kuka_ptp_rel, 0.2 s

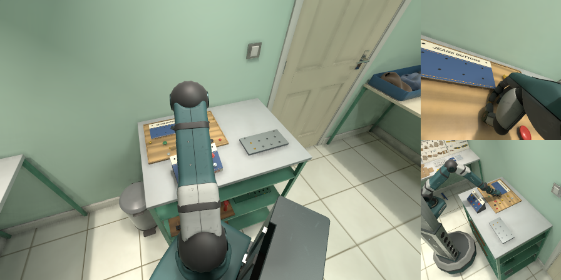R joints 53 48 99 -7 22, 462 -484 3, 23 8 -97, 33 -94 0, 0, tips 18 35 105, 19 57 107, 6 43 71. Torso joints 655. Base. Head -60 46. Camera -20 103 748, 35 -60 -72, -87 -50 0

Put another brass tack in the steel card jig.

PTP_REL {A1 -0.01, A2 0.05, A3 -0.06, A4 0.03, A5 0.00}
SET_thumb({thumb_x -0.9, thumb_y -1.3, thumb_z 0.6})
SET_middle({middle_x 0.1, middle_y 0.1, middle_z -2.6})
